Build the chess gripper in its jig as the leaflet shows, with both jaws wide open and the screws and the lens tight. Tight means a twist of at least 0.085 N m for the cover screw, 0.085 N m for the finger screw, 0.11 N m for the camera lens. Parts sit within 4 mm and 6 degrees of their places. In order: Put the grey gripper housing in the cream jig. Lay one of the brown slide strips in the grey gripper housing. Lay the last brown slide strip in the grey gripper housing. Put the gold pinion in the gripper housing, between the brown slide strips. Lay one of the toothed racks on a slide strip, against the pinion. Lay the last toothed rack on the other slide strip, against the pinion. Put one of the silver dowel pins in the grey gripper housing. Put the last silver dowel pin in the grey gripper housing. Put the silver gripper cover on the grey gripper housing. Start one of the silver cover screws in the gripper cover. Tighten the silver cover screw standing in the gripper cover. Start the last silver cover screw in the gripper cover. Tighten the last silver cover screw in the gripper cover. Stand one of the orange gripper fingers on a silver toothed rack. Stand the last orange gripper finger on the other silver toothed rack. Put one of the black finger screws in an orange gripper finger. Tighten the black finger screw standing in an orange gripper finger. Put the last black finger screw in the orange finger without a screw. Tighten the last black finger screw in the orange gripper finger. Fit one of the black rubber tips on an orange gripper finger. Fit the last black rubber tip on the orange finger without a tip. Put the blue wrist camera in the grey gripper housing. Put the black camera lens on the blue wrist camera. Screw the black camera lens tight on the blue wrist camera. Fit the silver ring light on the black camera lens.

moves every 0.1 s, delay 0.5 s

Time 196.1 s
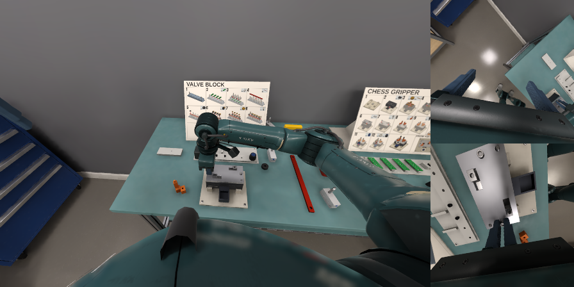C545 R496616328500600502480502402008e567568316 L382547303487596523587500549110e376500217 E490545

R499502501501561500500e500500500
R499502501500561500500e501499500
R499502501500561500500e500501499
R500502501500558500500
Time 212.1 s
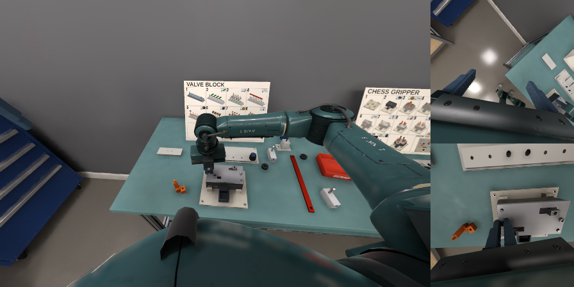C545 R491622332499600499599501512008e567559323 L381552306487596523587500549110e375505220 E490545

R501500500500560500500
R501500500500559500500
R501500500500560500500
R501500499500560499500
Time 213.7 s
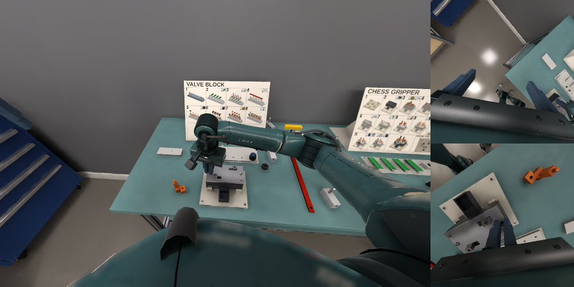C545 R494617326502600501409501541008e567570315 L382547303487596523587500549110e376500217 E490545

hold
hold
R499500500500488500514
R499500500500474500507
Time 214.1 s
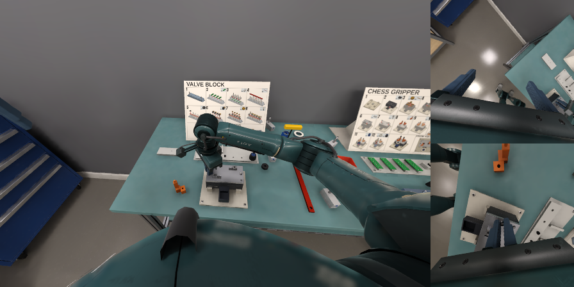C545 R492617326502600499447501585008e566575313 L382547303487596523587500549110e376500217 E490545

R500500500500460500500
R501500499499450500500
R501500500499445500500
R501500500500443500500
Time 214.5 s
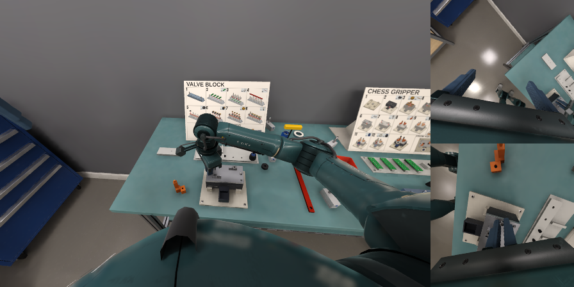C545 R492617326502600499453502588008e565575313 L382547303487596523587500549110e376500217 E490545

R501500500500443500500
R500500500500443500500
R500500500500444501500
R501500500500444500500
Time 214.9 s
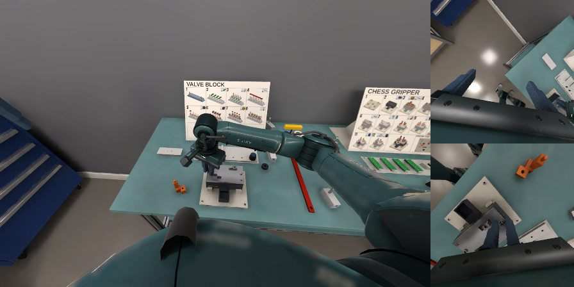C545 R493617326502600500409502541015e566572314 L382547303487596523587500549110e376500217 E490545

R501500500500444500500
R500500500499444500500
R500500500500444500500
R500500500500443500500
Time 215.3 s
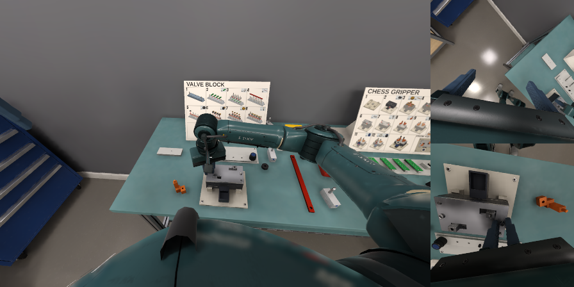C545 R495617327501600502409502459015e567566317 L382547303487596523587500549110e376500217 E490545

R500499500500443500500
R500499501500443500500
R500500500500444500500
R500500500500443500500
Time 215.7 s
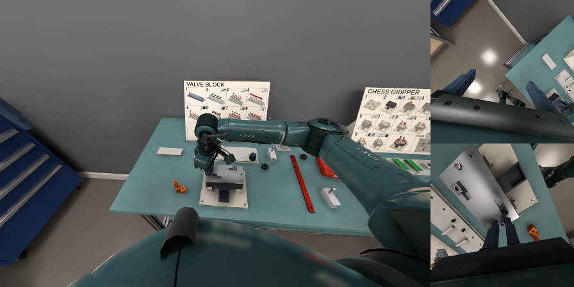C545 R495617328500600502470502405015e568562318 L382547303487596523587500549110e376500217 E490545

R500500500500443500500
R499500500499444500500
R499501500500444500500
R499500501500446500500
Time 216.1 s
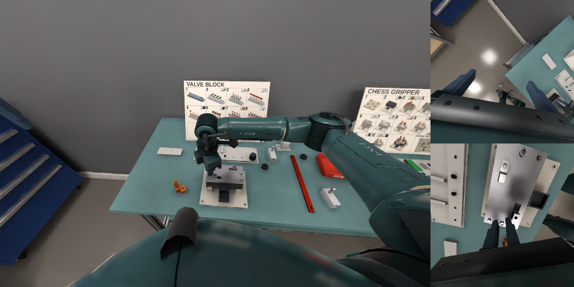C545 R495616330498600501551502414015e568558319 L382547303487596523587500549110e376500217 E490545

R500500500500455500500
R500500500500470500485
R500500500500495500500
R500500501500519500500
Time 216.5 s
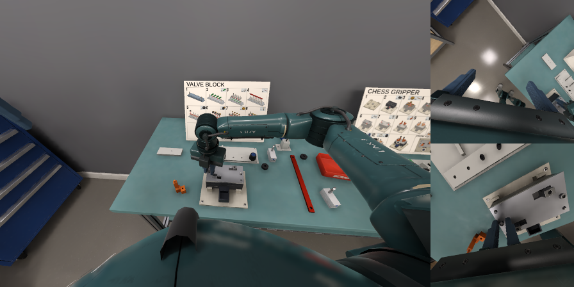C545 R493617330498600499598501481015e568555320 L382547303487596523587500549110e376500217 E490545

R500500500500540500500
R500500500500554500500
R500500500500558500500
R501500500500559500500
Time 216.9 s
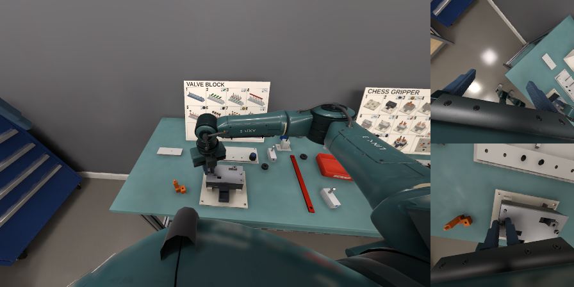C545 R492617329499600499593502536010e568553320 L382547303487596523587500549110e376500217 E490545

R501500500500559500500
R501500500500559500500
R501500500500560500500
R501500500500559500500
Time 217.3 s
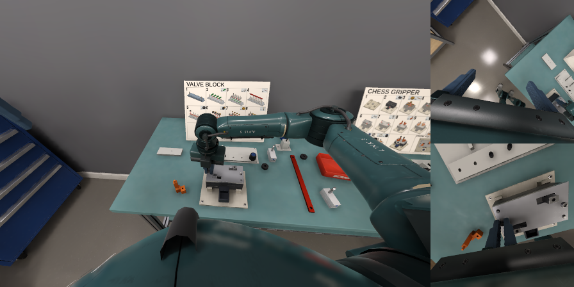C545 R493617330498600500597502474009e568555320 L382547303487596523587500549110e376500217 E490545

R500500500500559500500
R500500500500560500500
R500500499500559500500
R500500499500559500500
